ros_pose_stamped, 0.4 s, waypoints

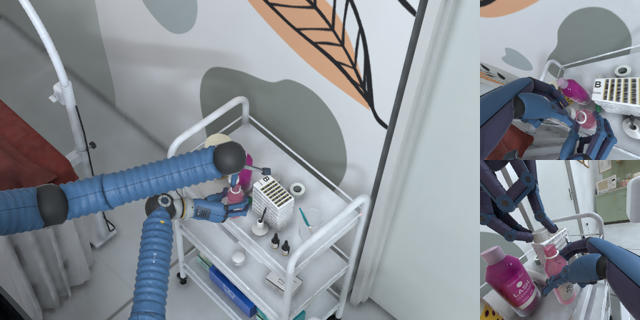R 881 24 797, 88 9 -46, 14 -99 9, 53, tips 15 9 145, 24 76 142, 7 77 142, -9 34 61. L 874 18 899, -2 1 -100, -72 -69 1, 25, tips 15 -23 145, 24 -63 142, 7 -62 142, -9 -36 58. Camera -32 -867 2623, 44 42 -79, 70 -72 1
right_pose: {position: {x: 0.8812, y: 0.0239, z: 0.7971}, orientation: {x: -0.851, y: -0.085, z: -0.519, w: 0.001}}
right_gripper: {position: 0.0526}
right_thumb: {thumb_x: 0.0147, thumb_y: 0.0088, thumb_z: 0.1446}
right_index: {index_x: 0.0239, index_y: 0.0759, index_z: 0.1424}
right_middle: {middle_x: 0.0066, middle_y: 0.0767, middle_z: 0.1421}
right_ring: {ring_x: -0.0087, ring_y: 0.0335, ring_z: 0.0607}
left_pose: {position: {x: 0.8745, y: 0.0184, z: 0.8994}, orientation: {x: -0.920, y: 0.392, z: 0.013, w: 0.003}}
left_gripper: {position: 0.0246}
left_thumb: {thumb_x: 0.0146, thumb_y: -0.0229, thumb_z: 0.1446}
left_index: {index_x: 0.0238, index_y: -0.0628, index_z: 0.1422}
left_middle: {middle_x: 0.0065, middle_y: -0.0622, middle_z: 0.1420}
left_ring: {ring_x: -0.0087, ring_y: -0.0360, ring_z: 0.0580}

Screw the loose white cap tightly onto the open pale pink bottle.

right_pose: {position: {x: 0.8812, y: 0.0239, z: 0.7970}, orientation: {x: -0.851, y: -0.085, z: -0.518, w: 0.001}}
right_gripper: {position: 0.0376}
right_thumb: {thumb_x: 0.0154, thumb_y: 0.0219, thumb_z: 0.1452}
right_index: {index_x: 0.0230, index_y: 0.0659, index_z: 0.1402}
right_middle: {middle_x: 0.0065, middle_y: 0.0667, middle_z: 0.1401}
right_ring: {ring_x: -0.0087, ring_y: 0.0362, ring_z: 0.0580}
left_pose: {position: {x: 0.8742, y: 0.0173, z: 0.8923}, orientation: {x: -0.954, y: 0.298, z: 0.031, w: 0.011}}
left_gripper: {position: 0.0094}
left_thumb: {thumb_x: 0.0174, thumb_y: -0.0389, thumb_z: 0.1446}
left_index: {index_x: 0.0223, index_y: -0.0539, index_z: 0.1394}
left_middle: {middle_x: 0.0057, middle_y: -0.0552, middle_z: 0.1399}
